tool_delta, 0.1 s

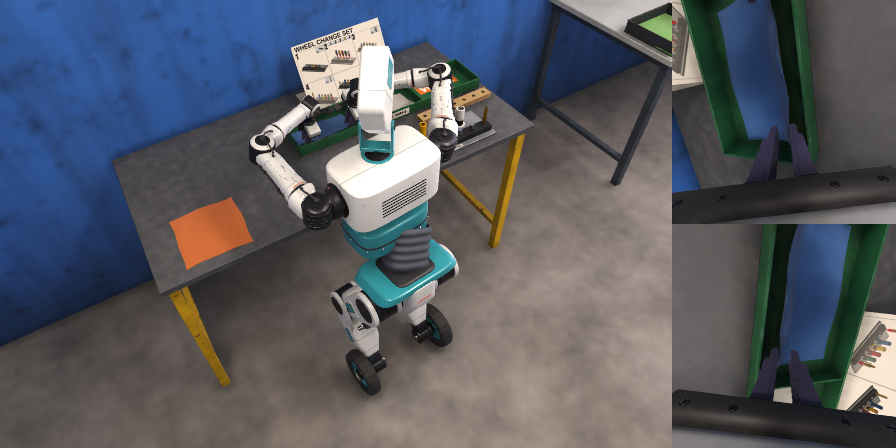R -63 1404 1763, -18 91 36, -41 -41 82, 19. L -240 1401 1673, -18 91 37, 41 41 -82, 18. Base. Camera 2264, -6 76 65, 100 8 0

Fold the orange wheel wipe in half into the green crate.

R500500488 L500500488500500500500 B500500500
